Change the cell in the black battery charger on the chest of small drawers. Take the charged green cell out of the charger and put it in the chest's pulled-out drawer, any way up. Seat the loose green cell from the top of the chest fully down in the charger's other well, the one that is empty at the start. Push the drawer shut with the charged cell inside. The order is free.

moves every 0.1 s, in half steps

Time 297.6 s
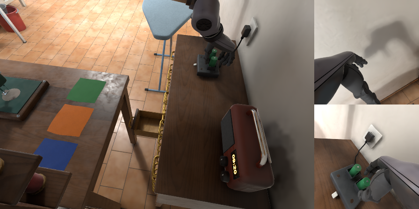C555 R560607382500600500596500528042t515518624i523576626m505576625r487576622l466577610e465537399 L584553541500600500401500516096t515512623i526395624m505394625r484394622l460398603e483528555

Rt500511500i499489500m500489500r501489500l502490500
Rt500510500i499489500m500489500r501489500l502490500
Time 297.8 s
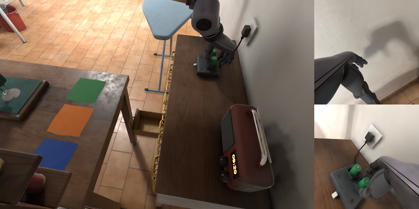C555 R560607382500600500596500528029t515525625i522569626m505569626r487569622l467571610e465537399 L584553541500600500401500516096t515512623i526395624m505394625r484394622l460398603e483528555

Rt500510500i499489500m500489500r501489500l502490500
Rt500510500i499494500m500494500r501494500l502490500
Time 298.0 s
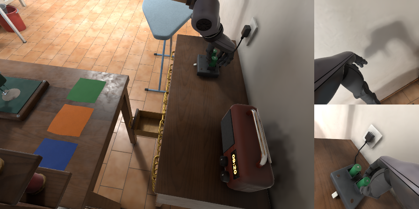C555 R560607382500600500596500528020t515529625i522564626m505563626r488563622l468565610e465537399 L584553541500600500401500516096t515512623i526395624m505394625r484394622l460398603e483528555

Rt500498500i500499500r501494499l501494500
Rt501511496i499492497m500497498r500495500l501495500
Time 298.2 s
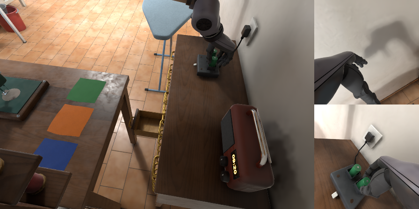C555 R560607382500600500596500528021t515528625i522564626m505563626r488560622l469561610e465537399 L584553541500600500401500516096t515512623i526395624m505394625r484394622l460398603e483528555

Rt503524491i499486495m500494497
Rt504535485i498481493m500491496r500498500
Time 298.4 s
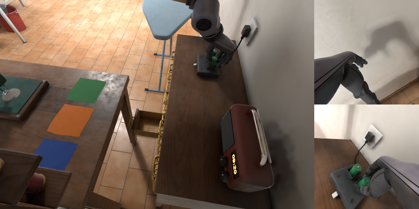C555 R560607382500600500596500528018t514530624i522563626m505562625r488557622l470559610e465537399 L584553541500600500401500516096t515512623i526395624m505394625r484394622l460398603e483528555

Rt504532486
Rt505532486i498480493m500490496r500499500l500498500
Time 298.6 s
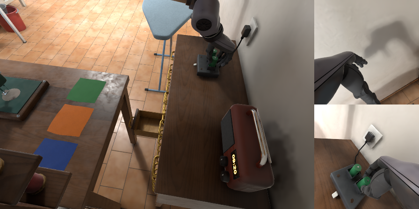C555 R560607382500600500596500528017t514531624i522564626m505563626r488557622l470558610e465537399 L584553541500600500401500516096t515512623i526395624m505394625r484394622l460398603e483528555

Rm500489495
Ri498479492
hold
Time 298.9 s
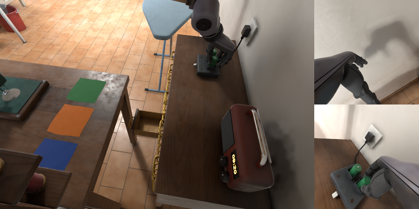C555 R560607382500600500596500528017t514532624i522564626m505563626r488556622l470557610e465537399 L584553541500600500401500516096t515512623i526395624m505394625r484394622l460398603e483528555

R500498500
R500478500
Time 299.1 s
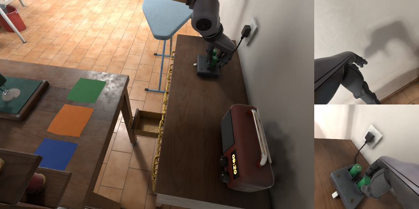C555 R560607382500600500596500528017t514532624i522564626m505563626r488556622l470557610e465537399 L584553541500600500401500516096t515512623i526395624m505394625r484394622l460398603e483528555

R496458499
R466464497499504504500
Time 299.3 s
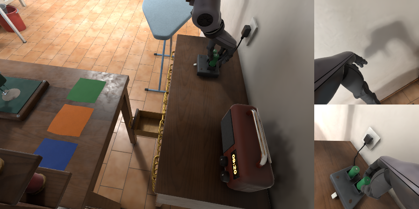C555 R560602382500600500596500528017t514532624i522564626m505563626r488556622l470557610e463537399 L584553541500600500401500516096t515512623i526395624m505394625r484394622l460398603e483528555

R428484495499508506500
R404500494501512508500
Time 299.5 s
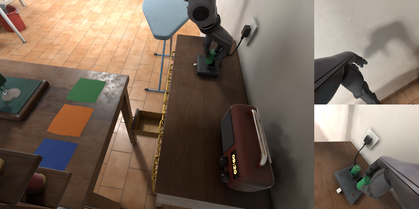C555 R553600381498600500597502525017t514532624i522564626m505563626r488556622l470557610e456538399 L584553541500600500401500516096t515512623i526395624m505394625r484394622l460398603e483528555

R398508493501512510500
R400516493501512510500
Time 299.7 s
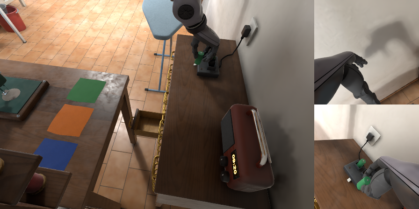C555 R541601380494600500598506520017t514532624i522564626m505563626r488556622l470557610e446538399 L584553541500600500401500516096t515512623i526395624m505394625r484394622l460398603e483528556

R398522493501514510500t506530487m500488495
R396530493501514510500
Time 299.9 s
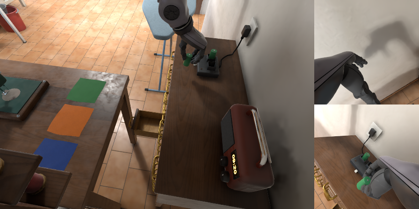C555 R530603380491600501598509515017t514532624i522564626m505563626r488556622l470557610e436537398 L584553541500600500401500516096t515512623i526395624m505394625r484394622l460398603e483528555

R402538490501514510500
R407550488501514510500
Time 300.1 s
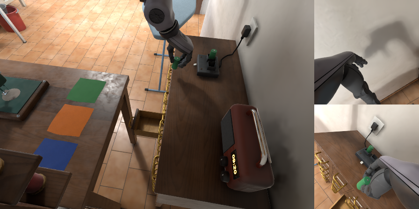C555 R519607379487599501599513510017t514532624i522564626m505563626r488556622l470557610e428535398 L584553541500600500401500516096t515512623i526395624m505394625r484394622l460398603e483528555

R413558487501514510500
R421568486501514510500
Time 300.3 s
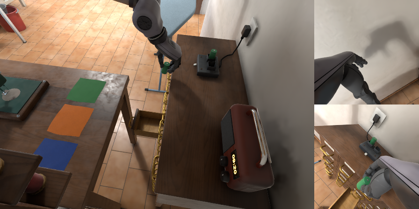C555 R509613377484599502599516505017t514532624i522564626m505563626r488556622l470557610e422533397 L584553541500600500401500516096t515512623i526395624m505394625r484394622l460398603e483528555

R430576484501514510500
R440582483499514510500
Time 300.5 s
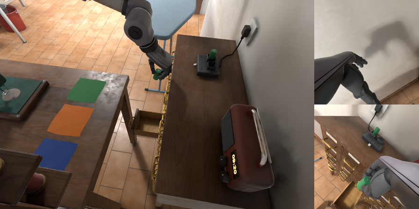C555 R501622376480598504598520500017t514532624i522564626m505563626r488556622l470557610e420532397 L584553541500600500401500516096t515512623i526395624m505394625r484394622l460398603e483528555

R446588482499516510500
R457594479499516510500
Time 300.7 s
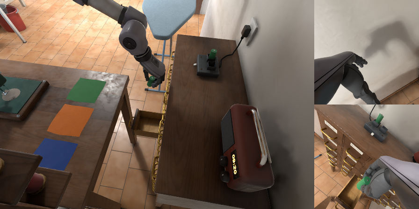C555 R495631374477597505597524494017t514532624i522564626m505563626r488556622l470557610e422533397 L584553541500600500401500516096t515512623i526395624m505394625r484394622l460398603e483528555

R465596477498516512500
R477594476498516512500
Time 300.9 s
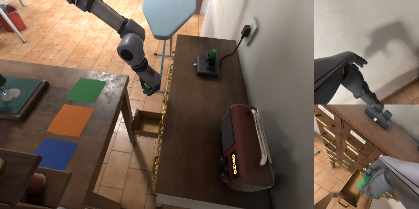C555 R491642371473596506595528488017t514532624i522564626m505563626r488556622l470557610e428535397 L584553541500600500401500516096t515512623i526395624m505394625r484394622l460398603e483528555

R489586478498514512500
R496566483499512510500
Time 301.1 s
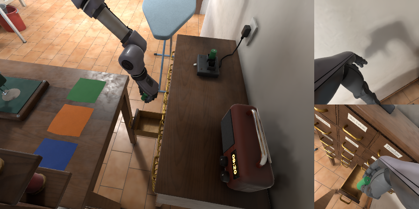C555 R489651369469595508593532483017t514532624i522564626m505563626r488556622l470557610e437537396 L584553541500600500401500516096t515512623i526395624m505394625r484394622l460398603e483528555

R502546488499508508500
R499524494
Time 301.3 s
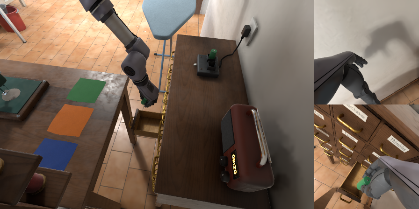C555 R489657368467594509592535480017t514532624i522564626m505563626r488556622l470557610e445537395 L584553541500600500401500516096t515512623i526395624m505394625r484394622l460398603e483528555

R500508498498502502500
hold
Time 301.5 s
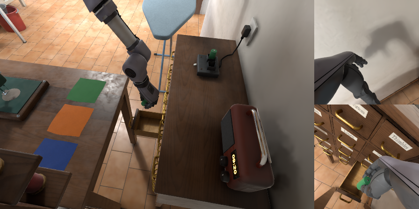C555 R490658367466594508591535479017t514532624i522564626m505563626r488556622l470557610e447537395 L584553541500600500401500516096t515512623i526395624m505394625r484394622l460398603e483528555

hold
hold
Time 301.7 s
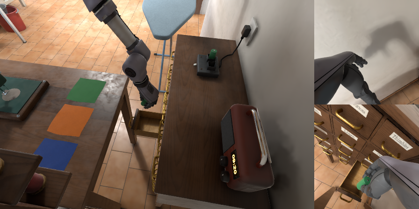C555 R489658367466594508591535478017t514532624i522564626m505563626r488556622l470557610e447537395 L584553541500600500401500516096t515512623i526395624m505394625r484394622l460398603e483528555

hold
R500502500t507530487i498478491 L500502500
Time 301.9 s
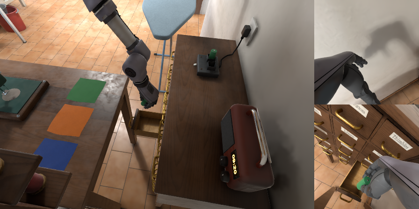C555 R489658367466594508591535478017t515532624i522564626m505563626r488556622l470557610e447537395 L584553541500600500401500516096t515512623i526395624m505394625r484394622l460398603e483528555

R500508500e500508498 L500510500e500510500
R502520500e498522500 L500520500e500522500
